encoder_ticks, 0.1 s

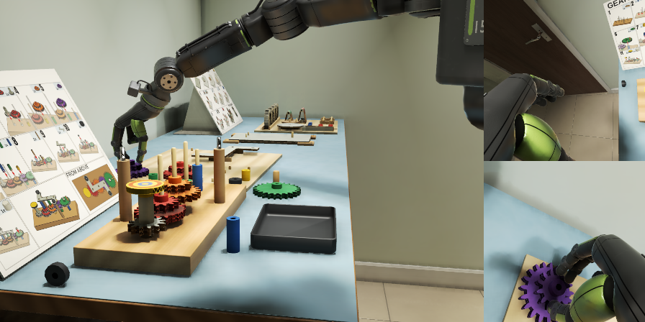R joints 82 68 -118 47 86 -30 42, 489 -705 874, 0 0 -100, 67 -74 0, 31, tips 15 24 124, 23 72 125, 7 69 125, -10 40 64, -21 39 59. L joints 108 6 -63 95 71 -116 81, 425 -45 1272, 0 0 -100, -100 0 0, 96, tips 15 12 123, 21 -106 124, 4 -106 125, -13 -107 122, -28 -104 102. Torso joints 472. Base. Camera 665 493 1108, -35 -91 -20, -93 36 0
2979,2816,707,2585,3030,1701,2529,31,15,24,124,23,72,125,7,69,125,-10,40,64,-21,39,59,3274,2113,1334,3132,2859,733,2965,96,15,12,123,21,-106,124,4,-106,125,-13,-107,122,-28,-104,102,472,0,0,2048

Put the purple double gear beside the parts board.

3049,2858,688,2674,2970,1671,2553,30,15,24,124,24,69,125,7,69,125,-10,40,65,-21,39,60,3274,2115,1335,3134,2859,732,2966,96,15,12,123,21,-106,124,4,-106,125,-13,-107,122,-28,-104,102,472,0,0,2048
